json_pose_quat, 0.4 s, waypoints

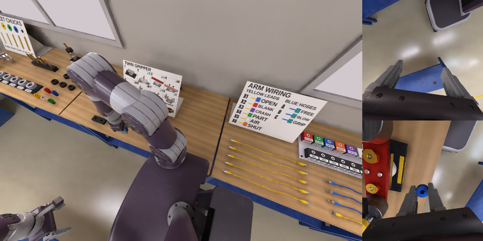R 393 -258 122, 1 0 -100, -41 91 -1, 27. L 398 195 146, 0 0 -100, -84 54 0, 89. Base. Head -69 61. Camera -34 -62 828, 17 -46 -87, -93 -36 0
{"right": {"position": [0.393, -0.258, 0.122], "rotation": [0.003, -0.210, 0.978, -0.002], "gripper": 0.027}, "left": {"position": [0.398, 0.195, 0.146], "rotation": [0.000, -0.481, 0.877, 0.000], "gripper": 0.089}, "base": [0.000, 0.000, 0.000], "head": [-1.207, 1.058]}

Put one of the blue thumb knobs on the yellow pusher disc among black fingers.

{"right": {"position": [0.422, -0.294, 0.193], "rotation": [0.001, -0.422, 0.906, -0.001], "gripper": 0.000}}
